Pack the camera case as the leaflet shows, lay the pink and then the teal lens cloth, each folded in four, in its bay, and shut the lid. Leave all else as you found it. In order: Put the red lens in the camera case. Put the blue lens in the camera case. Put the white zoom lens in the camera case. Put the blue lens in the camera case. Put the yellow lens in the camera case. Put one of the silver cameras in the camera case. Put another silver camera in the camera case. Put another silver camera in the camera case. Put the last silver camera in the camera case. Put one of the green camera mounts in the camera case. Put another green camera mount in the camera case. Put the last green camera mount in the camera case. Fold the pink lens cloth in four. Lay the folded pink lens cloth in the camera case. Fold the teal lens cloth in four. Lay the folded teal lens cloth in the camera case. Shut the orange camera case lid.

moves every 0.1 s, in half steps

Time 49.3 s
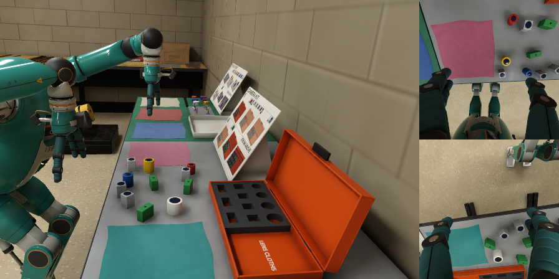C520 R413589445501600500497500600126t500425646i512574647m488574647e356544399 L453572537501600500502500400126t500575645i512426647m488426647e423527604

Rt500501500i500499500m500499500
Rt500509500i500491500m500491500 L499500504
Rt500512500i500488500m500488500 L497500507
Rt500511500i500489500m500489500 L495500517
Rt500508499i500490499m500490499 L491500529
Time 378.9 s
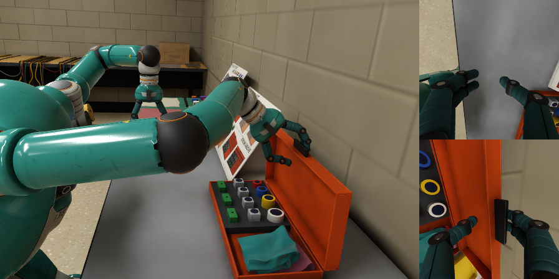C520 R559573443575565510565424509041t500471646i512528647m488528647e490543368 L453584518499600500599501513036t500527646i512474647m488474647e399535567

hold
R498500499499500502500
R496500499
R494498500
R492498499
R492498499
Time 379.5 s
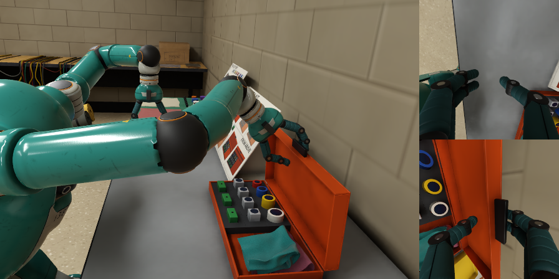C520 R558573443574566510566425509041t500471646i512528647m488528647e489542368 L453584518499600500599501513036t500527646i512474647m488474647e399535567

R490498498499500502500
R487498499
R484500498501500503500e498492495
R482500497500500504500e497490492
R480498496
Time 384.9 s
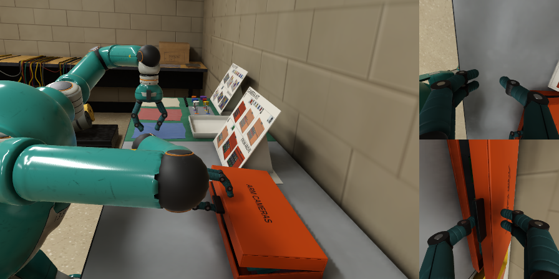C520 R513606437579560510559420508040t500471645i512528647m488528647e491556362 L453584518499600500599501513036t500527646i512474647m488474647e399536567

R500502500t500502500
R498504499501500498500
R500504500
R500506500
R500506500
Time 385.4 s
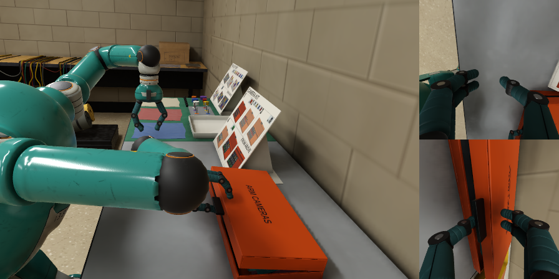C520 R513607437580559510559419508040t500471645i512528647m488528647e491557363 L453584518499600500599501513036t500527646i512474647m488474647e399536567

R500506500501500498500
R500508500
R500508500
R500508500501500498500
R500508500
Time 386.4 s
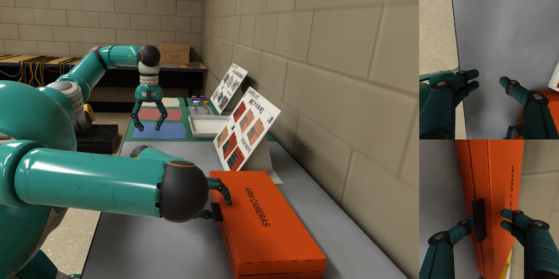C520 R512612437581557511557418507040t500471646i512528647m488528647e491561363 L453584518499600500599501513036t500527646i512474647m488474647e399536567

R500508500e500498504
R500508500501500498500
R500508500t500502500
R500510500
R500508500498500499500t500499500
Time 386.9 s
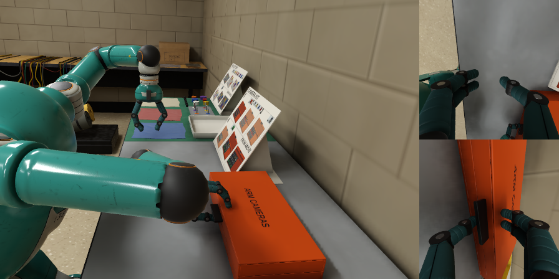C520 R512614437582556511556417507039t500472646i512528647m488528647e491562364 L453584518499600500599501513036t500527646i512474647m488474647e399536567

R500508500t500499500
R498508499
R498508499
R500510500500500500500m500499500
R500510500
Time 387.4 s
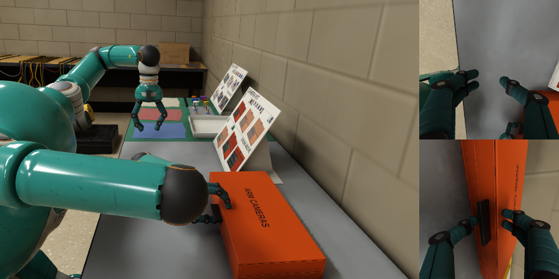C520 R512615437583555511555417507042t500471646i512530647m488530647e491563364 L453584518499600500599501513036t500527646i512474647m488474647e399536567

R500500500500500500500m500497500
Ri500497500
Ri500496500m500496499
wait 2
Rm500497500
Rt500499500 Lm500499500
R498502499t500490500i500507500m500507500 Lt500509500i500491500m500491500
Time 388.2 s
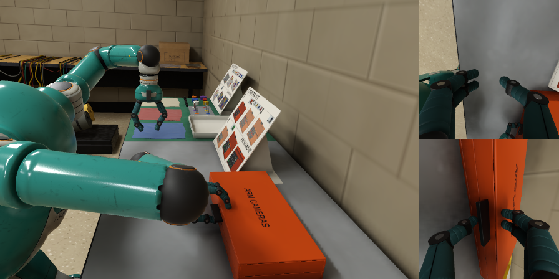C520 R512615437583555511555417507041t500471646i512529647m488529647e491563364 L453584518499600500599501513037t500528646i512474647m488474647e399536567

R494502500499500502500t500489500i500511500m500510500 Lt500513500i500487500m500487500
R490498498i500512499m500512499
R486492498499498502500i500507500m500507500
R480490496i500502500m500502500
R474488496501500503500
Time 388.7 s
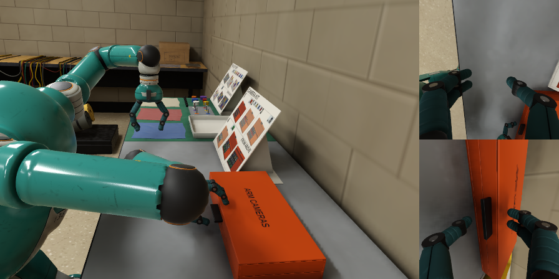C520 R509614437582556511556417508062t500461646i512540647m488540647e491563364 L453584518499600500599501513061t500540646i512462647m488462647e399536567

R471482497500500504500
R474478496498500506500
R480472496499500508500e499476502
R486466498497500512500
R489462500497500512500
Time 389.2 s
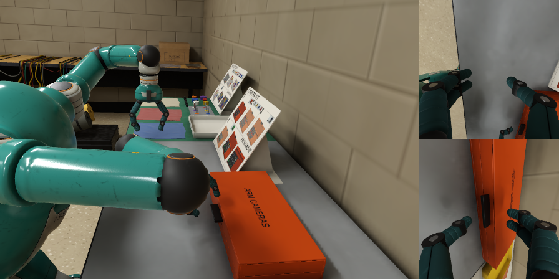C520 R502606436577563511563422509062t500460646i512539647m488539647e491558364 L453584518499600500599501513062t500540646i512461647m488462647e399536567

R490462498499500513500
R490464498499502513500
R490464498497500512500
R492462499497500512500
R492462499498500514500e494466493
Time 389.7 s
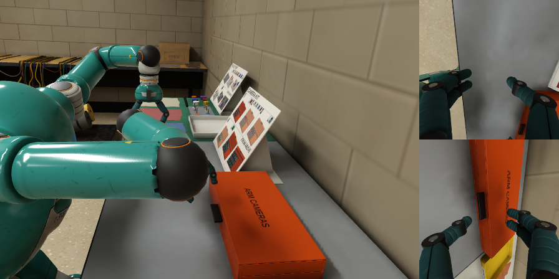C520 R499596435569572509571431510062t500460646i512539647m488539647e490551362 L453584518499600500599501513062t500540646i512461647m488462647e399536567

R491464501499500513500
R491466501497500512500e495466496 Le500500500
R492472499498500510500e493464497
R494474498499500508500e491464496
R494482498500500506500e493476495
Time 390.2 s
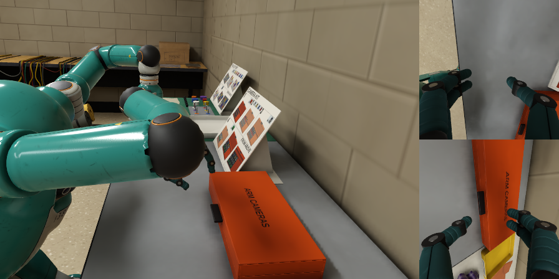C520 R497588435561578508578438511062t500460646i512539647m488539647e488541361 L453584518499600500599501513062t500540646i512461647m488462647e399536567

R496490499e497490497
R500494500499500502500e499494497
hold
hold
hold
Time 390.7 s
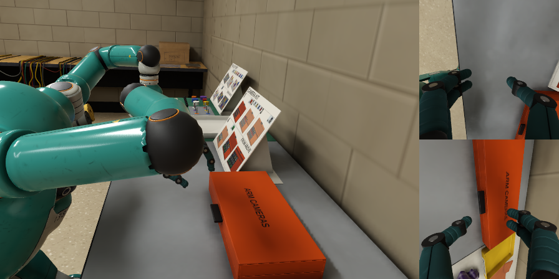C520 R496587435560579508579439511062t500460646i512539647m488539647e488540360 L453584518499600500599501513062t500540646i512461647m488462647e399536567

hold
hold
hold
hold
hold
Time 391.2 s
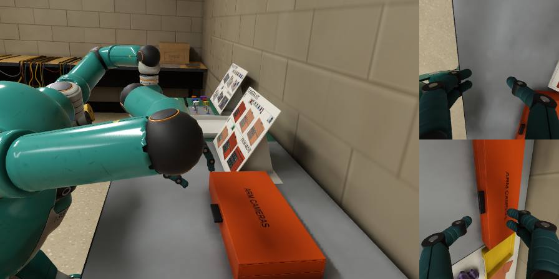C520 R496587435560579508579439511062t500460646i512539647m488539647e488540360 L453584518499600500599501513062t500540646i512461647m488462647e399536567

done
